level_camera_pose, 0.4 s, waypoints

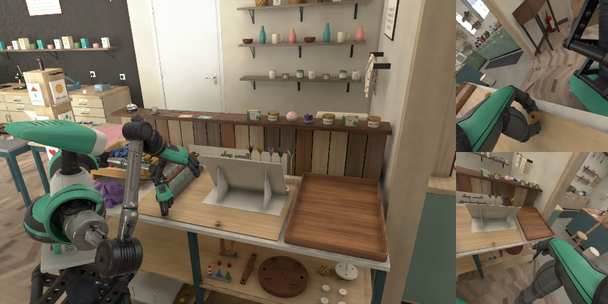R -187 449 878, -12 97 23, 90 1 44, 96, tips 15 -12 123, 21 106 124, 4 106 125, -13 107 122, -28 104 102. L -372 895 1338, 0 100 0, -44 0 90, 20, tips 15 -27 125, 24 -62 125, 7 -64 125, -10 -40 59, -21 -40 53. Base. Camera 924, -2 40 92, 100 5 0
R453612470488597523590501544096t500500500i500500500m500500500r500500500l500500500 L407724584500600500456500590020t500500500i500500500m500500500r500500500l500500500 B500500500

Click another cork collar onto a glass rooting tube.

L412711588500600502448498585005t501492498i499504499m500502499r499498499l500499499
